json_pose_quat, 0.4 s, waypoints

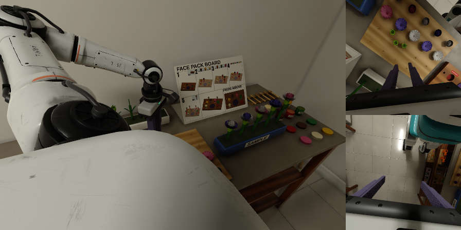R 331 -169 373, 0 0 -100, 0 100 0, 128. L 211 556 121, 0 0 -100, -68 -74 0, 36. Base. Head 69 39. Camera 101 80 603, 28 72 -63, 93 -36 0
{"right": {"position": [0.331, -0.169, 0.373], "rotation": [0.000, 0.000, 1.000, 0.001], "gripper": 0.128}, "left": {"position": [0.211, 0.556, 0.121], "rotation": [0.001, -0.931, 0.364, 0.002], "gripper": 0.036}, "base": [0.000, 0.000, 0.000], "head": [1.201, 0.680]}

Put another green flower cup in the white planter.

{"right": {"position": [0.331, -0.170, 0.373]}, "left": {"position": [0.249, 0.503, 0.081], "rotation": [0.001, -0.967, 0.256, -0.001]}}
